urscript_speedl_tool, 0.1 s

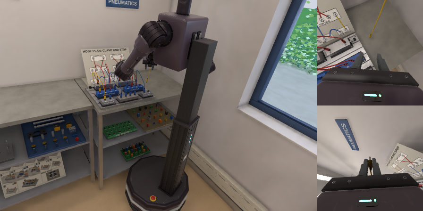R 13 364 1722, -94 -14 31, -10 98 15, 13. L 1 556 1502, -1 82 57, 100 0 3, 40. Base. Camera 1612, 7 51 86, 99 -14 0

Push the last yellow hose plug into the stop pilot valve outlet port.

speedl(in_tool([-0.004, -0.060, 0.011, 0.00, 0.00, 0.00]), a=5) # right
rq_move(254) # right
speedl(in_tool([0.000, 0.000, 0.000, 0.00, 0.00, 0.00]), a=5) # left
rq_move(161) # left
set_base([0.000, 0.000, 0.00])
